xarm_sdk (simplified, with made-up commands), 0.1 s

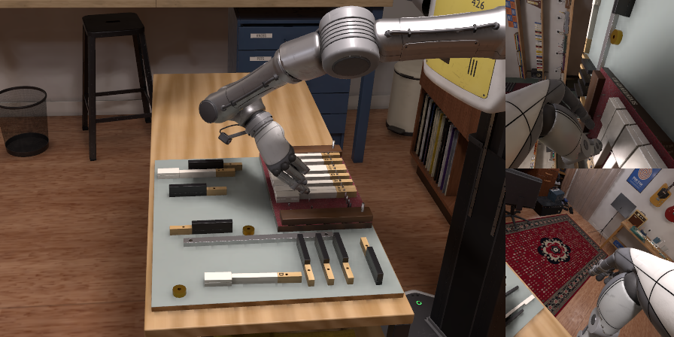R 595 -318 502, 0 0 -100, 100 0 0, 104, tips 9 -10 133, 25 112 135, 7 113 135, -11 113 131. L 470 -9 63, -67 20 -72, -25 -97 -3, 9, tips 16 -32 134, 17 -67 135, 7 -48 68, -12 -47 60. Camera 1038 1061 810, -33 -79 -51, -93 37 3
right.set_servo_cartesian([595.2, -318.4, 502.2, -179.8, -0.1, 90.0])
right.set_gripper_position(850)
right.move_thumb(8.8, -9.9, 133.1)
right.move_index(24.9, 112.2, 134.9)
right.move_middle(6.5, 112.7, 135.3)
right.move_ring(-11.4, 113.1, 131.3)
left.set_servo_cartesian([469.7, -9.2, 62.8, -177.4, 44.1, -12.5])
left.set_gripper_position(75)
left.move_thumb(15.5, -32.3, 134.4)
left.move_index(17.2, -67.0, 134.7)
left.move_middle(7.2, -48.3, 68.1)
left.move_ring(-11.5, -46.8, 60.2)

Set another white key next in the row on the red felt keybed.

right.set_servo_cartesian([595.0, -318.3, 502.4, -179.9, 0.0, 90.0])
left.set_servo_cartesian([476.0, -2.9, 78.9, -177.3, 44.2, -7.0])
left.set_gripper_position(68)
left.move_thumb(15.5, -33.3, 134.4)
left.move_index(17.1, -67.3, 134.8)
left.move_middle(7.2, -45.3, 73.1)
left.move_ring(-10.5, -43.8, 66.2)
